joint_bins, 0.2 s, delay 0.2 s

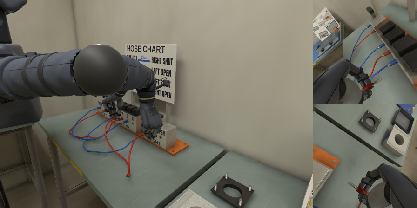R joints 109 63 -116 113 -91 83 -46, 467 -294 135, -3 49 -87, 7 -87 -49, 8, tips 15 34 124, 24 57 125, 7 57 126, -10 43 56, -22 42 51. L joints 92 -10 -98 75 -78 114 13, 426 -68 135, 1 -8 -100, 30 -95 8, 8, tips 15 -34 124, 24 -57 125, 6 -57 125, -10 -42 56, -22 -42 51. Torso joints 692. Base. Camera 126 -841 465, 54 78 -31, 82 -57 1

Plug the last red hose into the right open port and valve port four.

118 115 124 114 126 116 123 0 128 128 128 128 128 128 128 128 128 128 128 128 128 128 128 122 128 120 119 117 120 111 0 128 128 128 128 128 128 128 128 128 128 128 128 128 128 128 126 128 128 128
